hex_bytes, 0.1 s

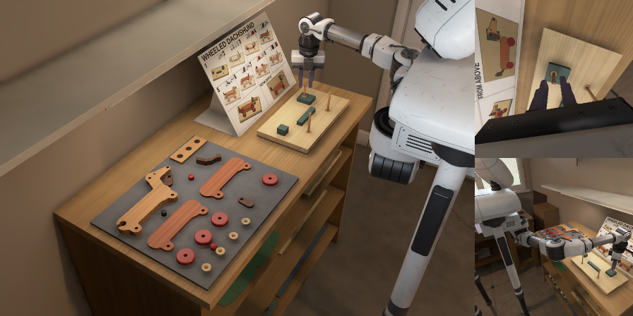R 231 863 1447, 0 100 0, 100 0 -6, 24. Base. Camera 956, -1 64 77, 100 1 0

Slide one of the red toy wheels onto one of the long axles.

7577C07958007FC81CC86800800800
